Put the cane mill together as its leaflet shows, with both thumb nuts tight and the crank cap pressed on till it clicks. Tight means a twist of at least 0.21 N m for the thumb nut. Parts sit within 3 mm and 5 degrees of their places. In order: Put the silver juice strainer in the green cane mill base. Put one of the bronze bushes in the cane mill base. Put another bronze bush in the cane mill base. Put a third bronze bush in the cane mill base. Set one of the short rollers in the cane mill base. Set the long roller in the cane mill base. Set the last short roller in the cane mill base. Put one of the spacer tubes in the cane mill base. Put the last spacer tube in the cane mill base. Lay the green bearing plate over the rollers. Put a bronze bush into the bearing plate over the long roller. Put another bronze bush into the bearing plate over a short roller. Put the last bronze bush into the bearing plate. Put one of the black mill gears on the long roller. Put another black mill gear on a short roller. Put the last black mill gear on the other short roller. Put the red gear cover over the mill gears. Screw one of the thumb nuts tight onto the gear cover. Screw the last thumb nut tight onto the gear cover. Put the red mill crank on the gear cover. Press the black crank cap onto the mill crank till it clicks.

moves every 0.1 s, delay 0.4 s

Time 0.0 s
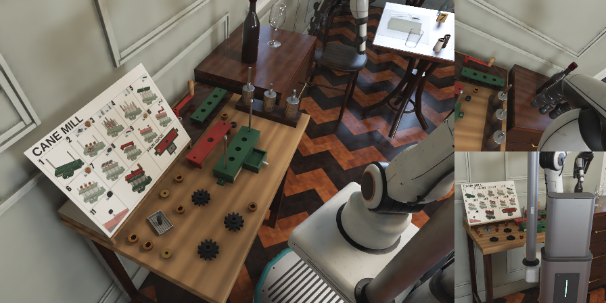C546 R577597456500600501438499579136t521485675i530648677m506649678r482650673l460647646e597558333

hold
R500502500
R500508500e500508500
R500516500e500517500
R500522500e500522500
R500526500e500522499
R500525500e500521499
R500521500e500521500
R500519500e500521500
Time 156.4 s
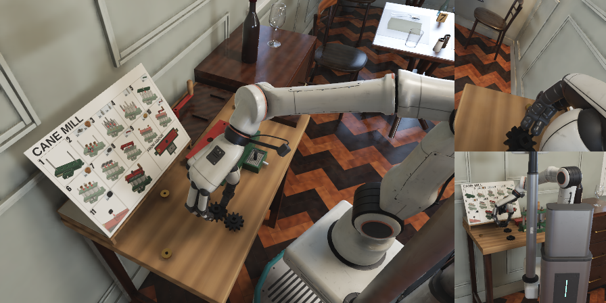C546 R494665365498600496420496440033t523541675i532595677m509596677r486561579l469560572e610580354

R514467551501510498500
R514469554501511499500
R512474556501511499500
R512478557501510499500
R510482557501510498500
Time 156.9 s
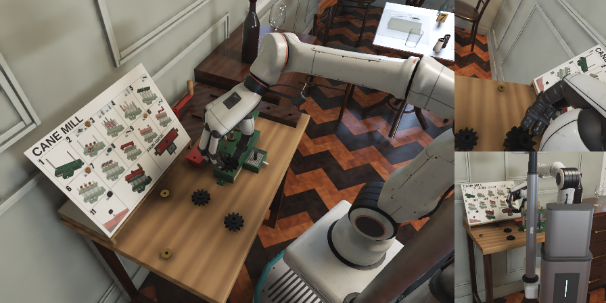C546 R502646391497600496410496457033t523541675i532595677m509596677r486561579l469560572e612581348

R509485554501509498500
R507491545502508499500
R506497533502506500500
R504504519
R502510508501501499500
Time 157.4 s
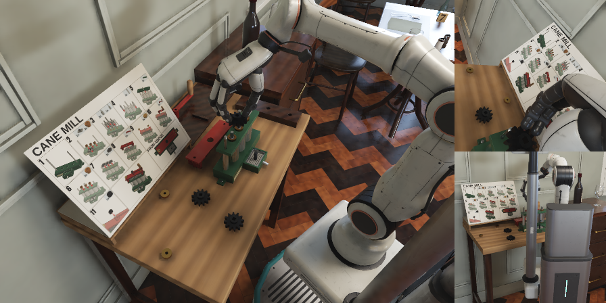C546 R508633421497600497403496475033t523541675i532595677m509596677r486561579l469560572e603580353

R501508502
R500502500
hold
R501499500
hold
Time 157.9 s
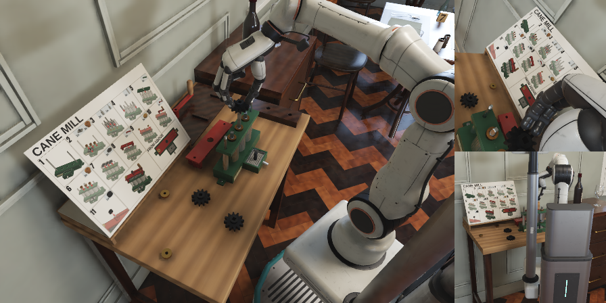C546 R510635433498600498402497482033t523541675i532595677m509596677r486561579l469560572e598579359

R501502500
R501505500500499500500
R501507500
R501506500500499500500
hold
R501500499
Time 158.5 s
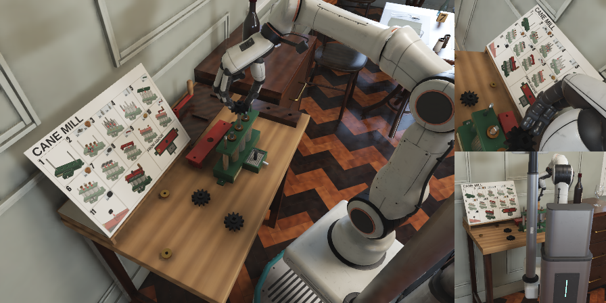C546 R510636433498600498402498482033t523541675i532595677m509596677r486561579l469560572e598579359

hold
R501499500
R501500500
R501506500500501500500
R501512500
R501517500500501500500
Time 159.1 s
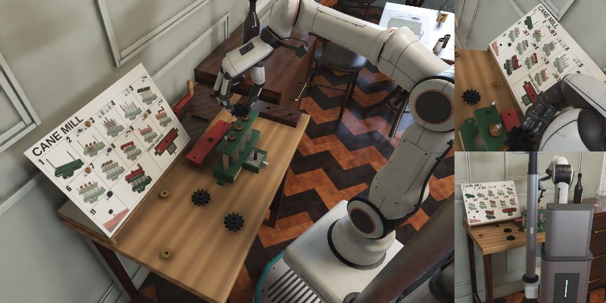C546 R510638433498600498402498480033t523541675i532595677m509596677r486561579l469560572e598579359

R501520500
R501520499
R501518499
R501514500t502517495m500498499
R500511500
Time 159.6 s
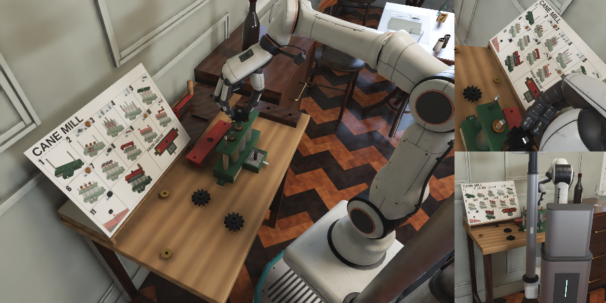C546 R510645433498600498402498482033t523541675i532595677m509596677r486561579l469560572e598579359

hold
R500501500
hold
hold
hold
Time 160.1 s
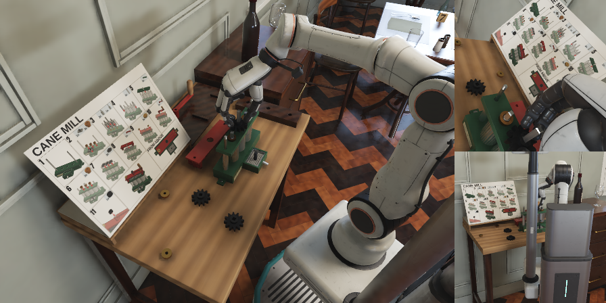C546 R511653433498600498402498482027t521544674i533597678m509587673r486561579l469560572e598579359

R500499500
R500498500t502511496i499492498m500503501r499500502l501499502
Rt501496500i500502499m500512503r500498506l502497504
R500497500t500482502i501511500m500520504r500496512l502495508
R500496500t500479502i501513500m500519503r500498507l501498506
R500496499t500482502i501511501l500499504
R500490498t500492501r500500503l500500502
R499482494500498500500t500498500l500500503
R495477479500492500500r500500503
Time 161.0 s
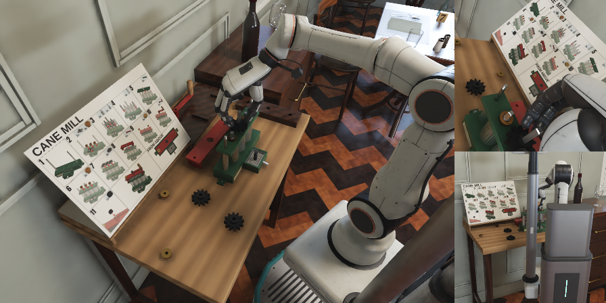C546 R510653433498600498402498482032t522543674i533597677m509594676r486559583l470558575e598579359

R491478462500486500500r500500503l501500503
R489488448499481500500
R491503442499478500500
R494520443499478499500l500500501
R498532445498478499500
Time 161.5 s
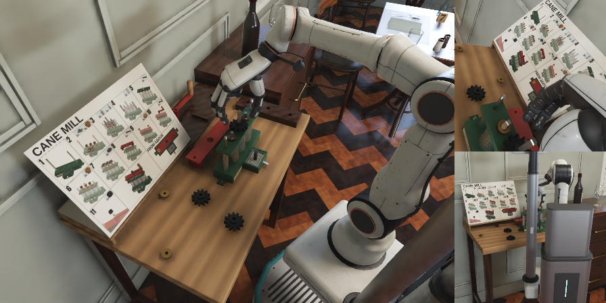C546 R509646429498600498403498477066t521523676i534610678m509610678r486557592l469556582e598579358

R501540448498479500500
R502543450498480500500
R503544450498480500500
R503542451498480500500
R502539456498482500500
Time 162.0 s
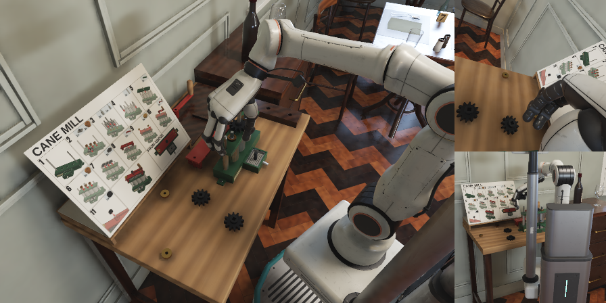C546 R505648403500600499416499445066t521523676i534610678m509610678r486557594l470555585e603580354

R502537463498484500500
R502530476498490501500
R502522488499495501500
R502512497
hold
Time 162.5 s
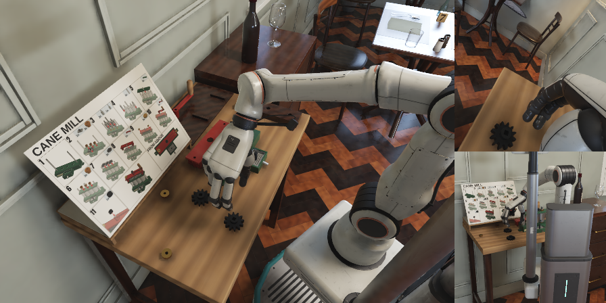C546 R505671376502600499443500418066t521523676i534610678m509610678r486557594l470555585e602579356

R501500500
hold
hold
hold
R500507501
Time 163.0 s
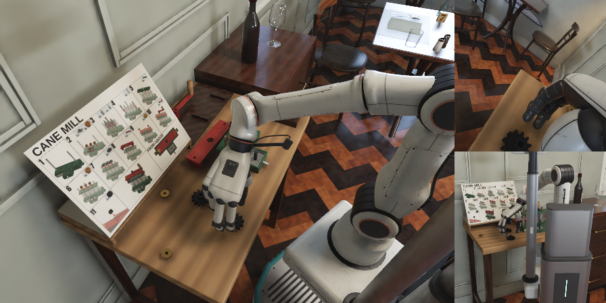C546 R505683367502600498454499411066t521523676i534610678m509610678r486557594l470555585e599579358

R500515501499500500500
R501517500
R501515500
R501508500
hold
hold
